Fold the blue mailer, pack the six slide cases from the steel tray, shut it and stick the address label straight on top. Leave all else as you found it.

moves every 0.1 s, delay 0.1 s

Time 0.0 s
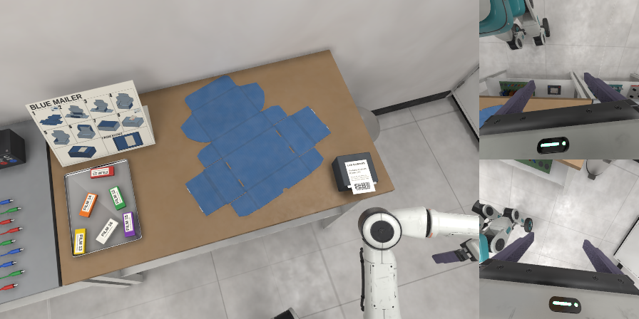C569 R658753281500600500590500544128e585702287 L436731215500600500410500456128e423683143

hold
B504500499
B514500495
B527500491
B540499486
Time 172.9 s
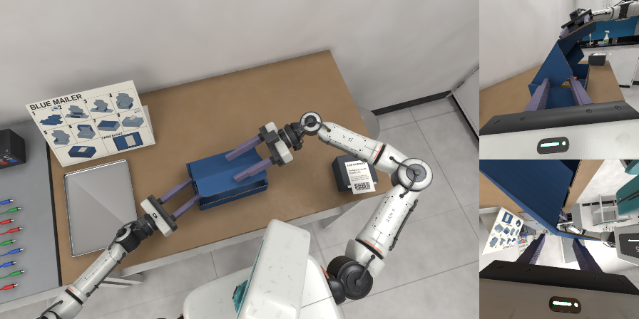C569 R498747339414533462532476408072e619719323 L470774334576506565566496425050e383748228

R497521510514500504500
R496521514
R495518518496500498500
R495515518490501496500
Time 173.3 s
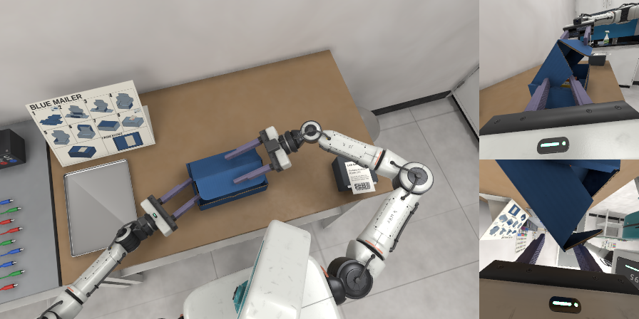C569 R497754341411534468533498406073e620723323 L470774334575506565566496425050e383748228

R496509512492501496500
hold
R499502504
hold
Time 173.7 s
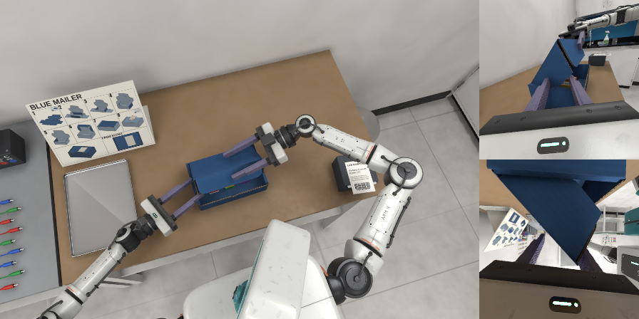C569 R496758345413534464534488407073e615724326 L470774334575506565566495425050e383748228

L499508500497502500500
L498507500498511500500
R499503504500501500500 L497507499498521501500
R499510504502500501500 L495508498497526502500
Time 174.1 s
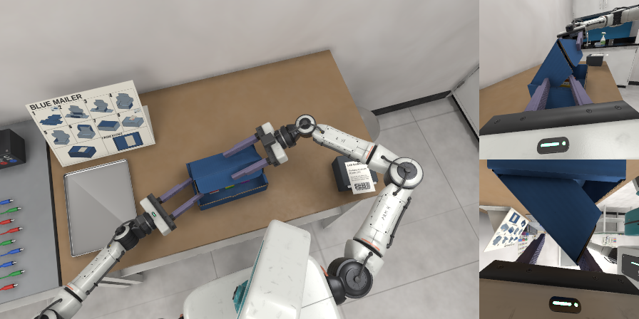C569 R496758345413534464533488407073e615724326 L470774334580505560560495420050e383746231

R500517503506500502500 L494508498497525502500
R502521499513500504500e508507495 L496508499497515501500
R503522494519501506500e515508490 Le502496510
R505523489522501507497 L499508500497500502500
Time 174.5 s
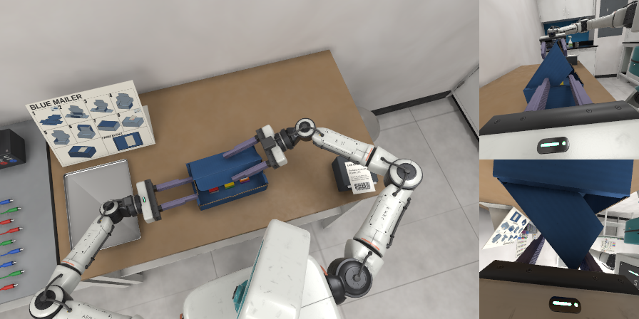C569 R496762345412534467534499406073e617727325 L469774333595506531531495405050e385744245

R505521489521500507508 L499508500
R504513493513500504500
R502506497
hold
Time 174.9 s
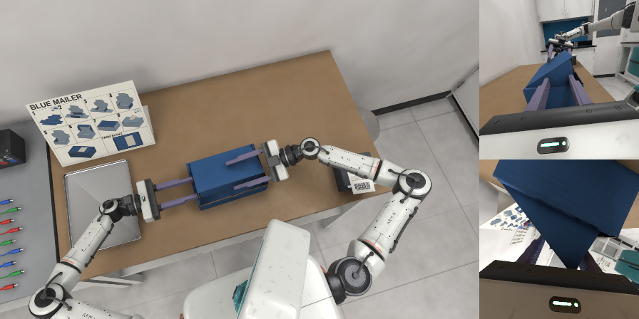C569 R497769341408532479531530410071e624732320 L468774333595506530531495405050e385743245

hold
hold
hold
R503502492495500498504
R505503486491501496500 L499507500
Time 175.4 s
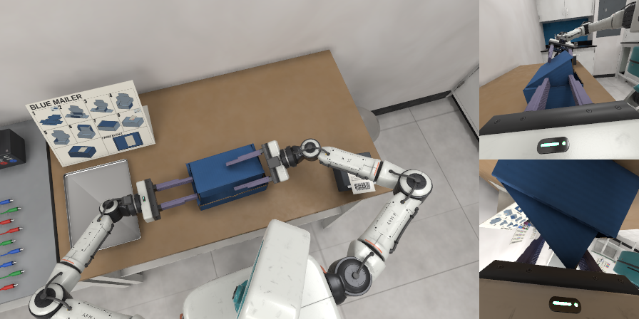C569 R498769340408532479532531410072e624732319 L468774333595506530531495405050e385743245

R505508486485501494500 L499501500
R503514490480501493500 L497494499
R502515495478500492500 L489485493499499499500
R501513498480499493500e488498511 L483480488500499498500
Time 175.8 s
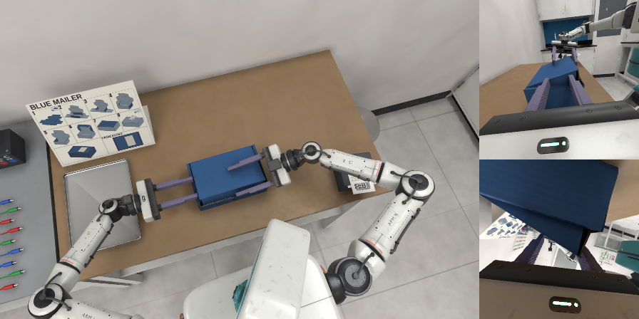C569 R499772336409534474531512406076e625731319 L468774333595508530531494405050e384742245

R500508500487499495500 L487486490500500498500
hold
hold
hold
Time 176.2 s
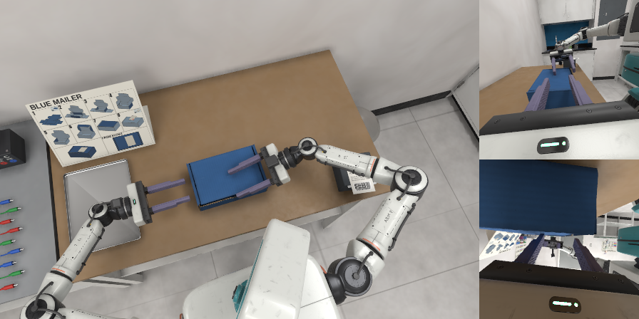C569 R499775335412534467532492406076e622731322 L463768329595505531532493405050e383739239

hold
hold
hold
L500501500
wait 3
R507486503 L493489498
R514470505 L486479496
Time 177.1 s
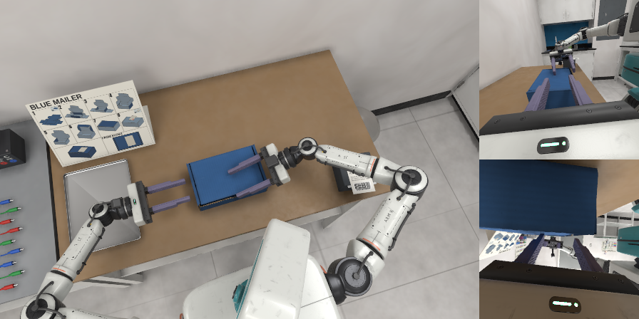C569 R499775335412534467532492406076e621731322 L463768329595505531531493405050e383739239

R520465506 L481480494
R521473506 L479489493
R515484505 L484495495
R507493502 L492498498
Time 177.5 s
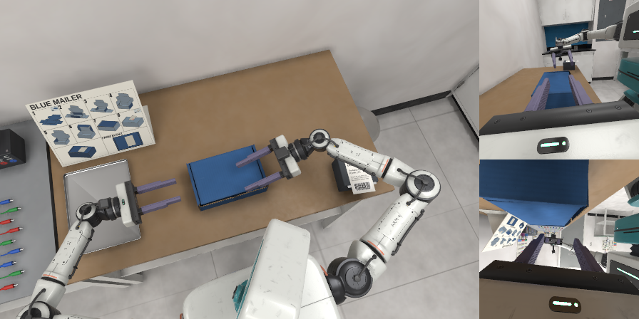C569 R507762338412535467532491406076e627726317 L456761327595505531532493405050e382737234

hold
R500499501 L500500500
hold
L500500500
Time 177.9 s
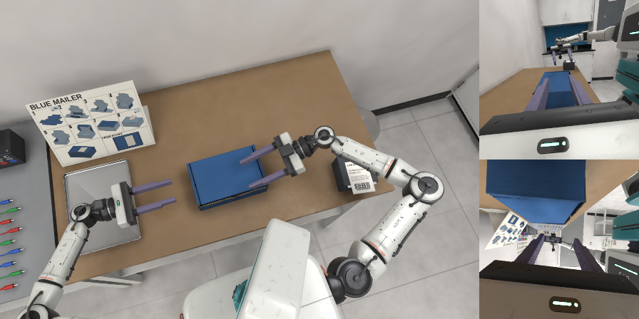C569 R509760338412534467532491406076e628726316 L454760326595505531531493405050e381736233

B500500499
B500500491
B500500477
B500500461
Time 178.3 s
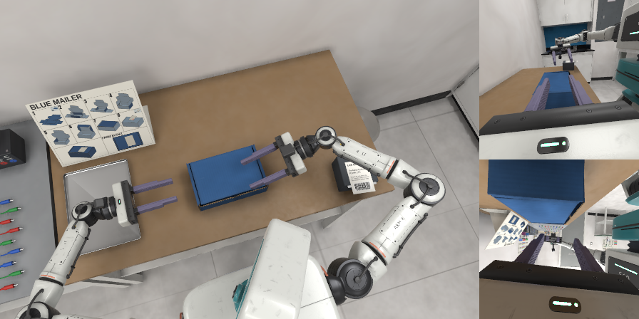C569 R511760339412534469530491405076e628726315 L455760327595505529530493405050e381736235

R501501500500501500500 B500500448
L501500501 B500500438
R501500500 B500500432
L501500500 B500500431
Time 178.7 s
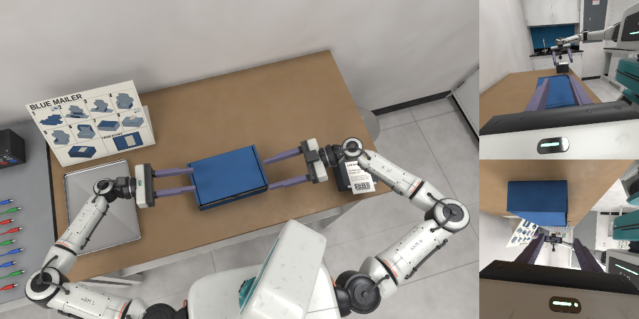C569 R529760338407535484513491401076e640726298 L472760337599505513513493401050e384736255

B500500435
B500500442
B500500453
B500500466
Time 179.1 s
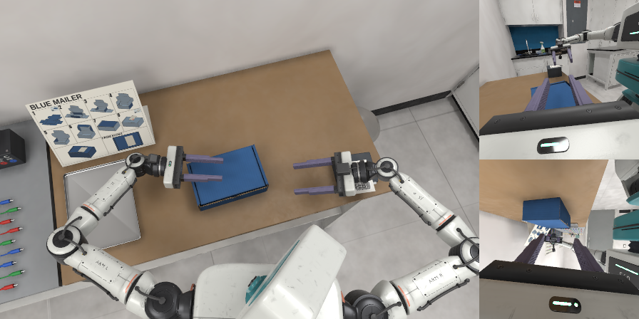C569 R549760335406534502494491401076e651726272 L494760343600505494494493400050e391736281

R499500500 L499500500 B500500483
hold
R498500500 L498500500
hold
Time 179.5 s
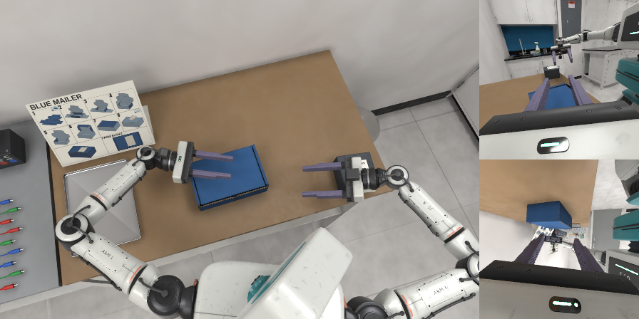C569 R554760333406534506490491401076e653726264 L498760345599505490490493401050e395736289

hold
R503500499502500499460 L498500500500499502468
R520503494510503491460 L485502503501492511500
R538505489519506483460 L470505505502485522500
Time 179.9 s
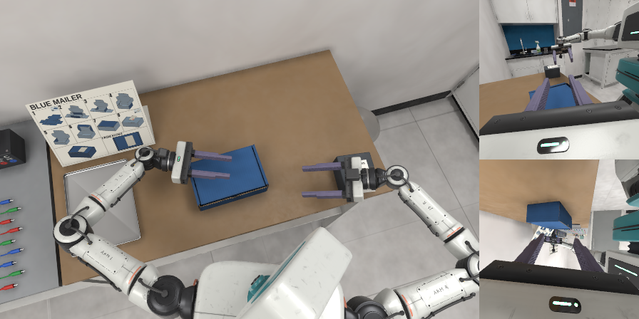C569 R555761333407536508490494401076e653726264 L497761345599508492492493401050e394736288

R547504486523506480500 L462505504502482527500
R549505487523506479460 L462505505502482526500
R549506488523506479500 L467505506501485522500
R549504488524506479500 L473503505501488518500
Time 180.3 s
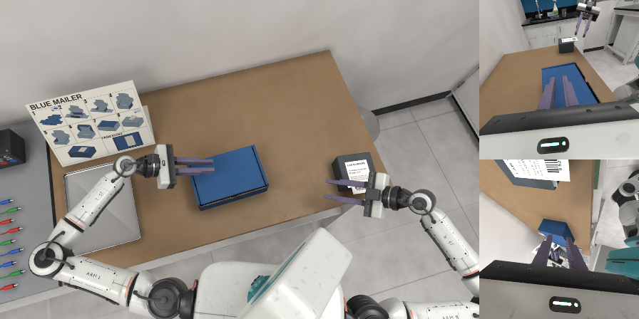C569 R575763327423555533483532407036e658728240 L481763347588544518521499402018e386730271

R549503488524506478500 L483502504500492512500
R549502488523506478500e485526442 L492501502500496506500
R549502488523506479500e478529442
R548502488523506480500e471528443
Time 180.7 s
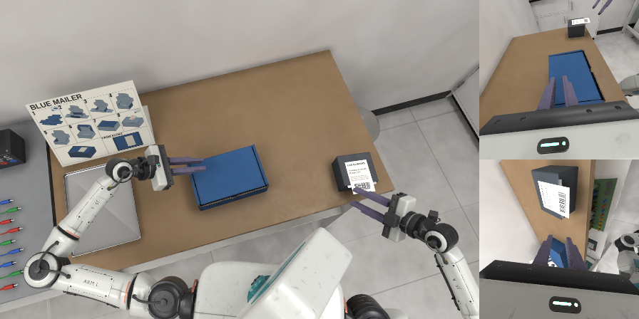C569 R597764322446559560491567427034e654738214 L475763348578556527530503405018e385729265

R542506492522506482500e468524450 L500500500
R532511498521505485500e469522461
R516523509518503492500e479518478
R501530517514502498500e491514495
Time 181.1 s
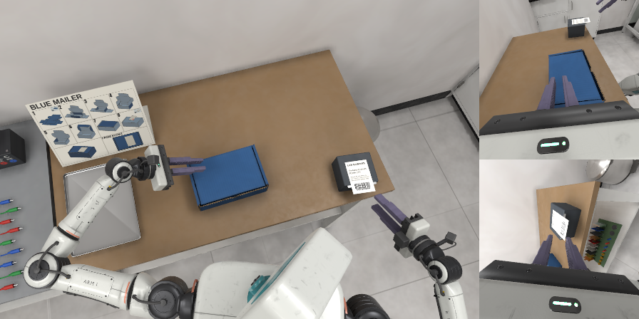C569 R613767320465546582506588453034e641749192 L475763348578556527530503405018e385729265

R497522514508501500500
R498510506503500500500
R499503501
hold
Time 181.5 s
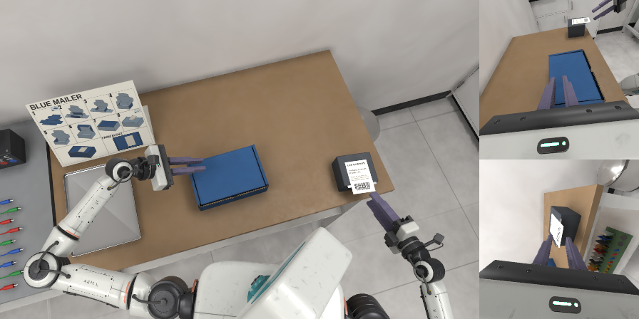C569 R612775325466536587506593463034e639753191 L475763348578556527530503405018e385729265

hold
hold
R496504509
R492508517
R492509519e520485523
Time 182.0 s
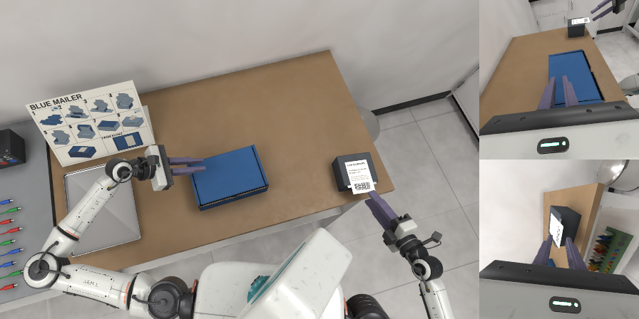C569 R611776327466537586506593463034e641752193 L475763348578556527530503405018e385729265

R494507516e518483522
R496504510e512487514
hold
hold
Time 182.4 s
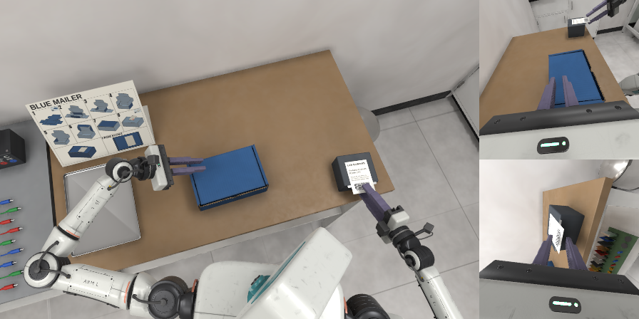C569 R608779333466537586506593463034e648746202 L475763348578556527530503405018e385729265

hold
R500500500500500500466
hold
hold
hold
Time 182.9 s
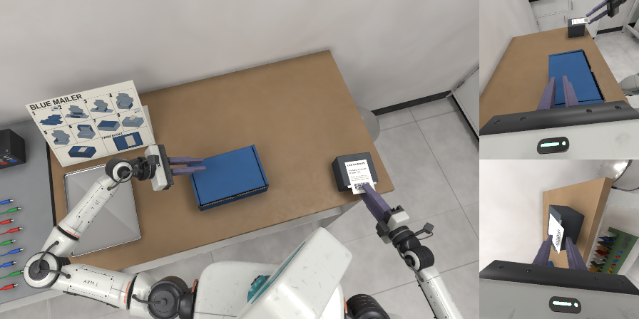C569 R608779333466537587506593463030e648746202 L475763348579556527530503405018e385729265

hold
hold
hold
R500503500
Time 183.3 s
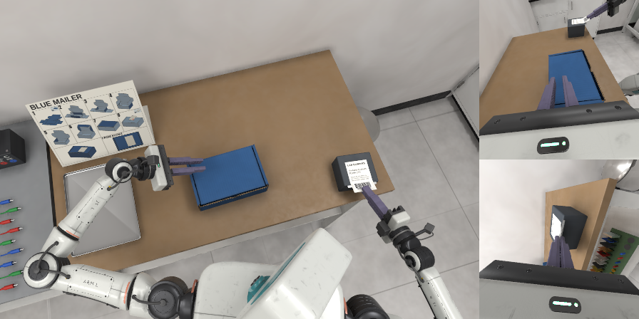C569 R608777333466535587505594465000e648746201 L475763348579556527530503405018e385729265

R500497502496500499500
R500490504493500499500
R499483505491500499500
R499478506488500498500
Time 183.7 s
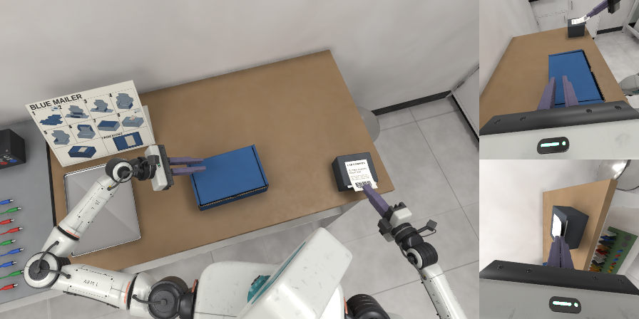C569 R608774334466541585506591459000e649745203 L475763348578556527530503405018e385729265

R499472507486500498500
R499466507486500498500
R497461506487500498500
R487464505490499498500
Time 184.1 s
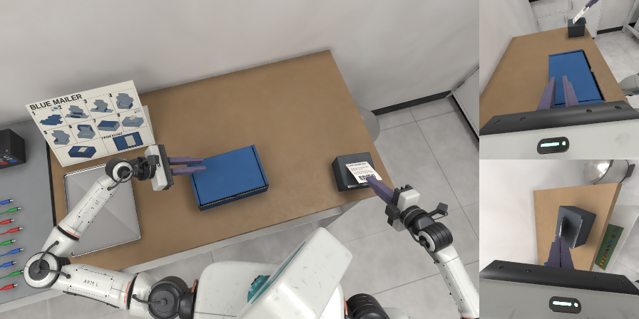C569 R608761337468558575508580441000e655739215 L475763348578556527530503405018e385729265

R474472505493499498500
R458484505496498499500
R445493505498497500500
R438497504499497500500e497470545
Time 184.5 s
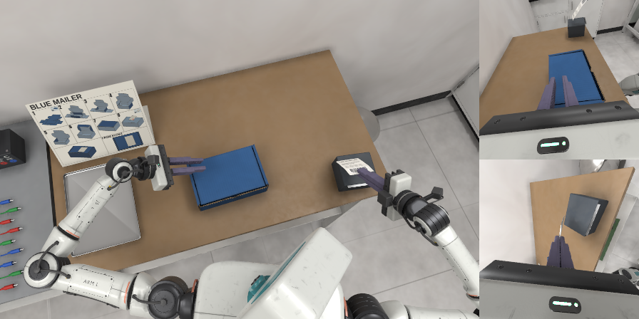C569 R594751339467566568511574434000e658729233 L475763348578556527530503405018e385729265

R437498504500497500500
R437498504
R437499504500497501500
R436498505500497501500e472466555
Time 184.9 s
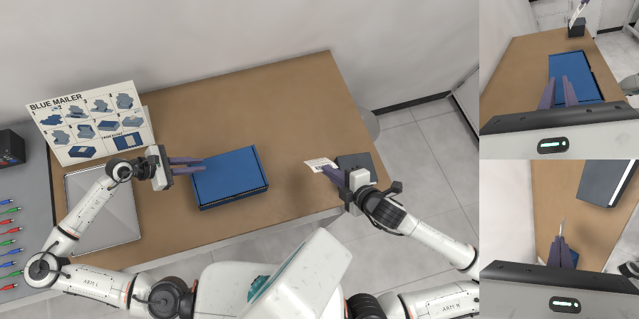C569 R566750341466567566514573434000e655715254 L475763348578556527530503405018e385729265

R436498505500497501500e464467555
R436498504500497500500e458470552
R437498504500497501500e453476548
R437497505500497501500e449480543
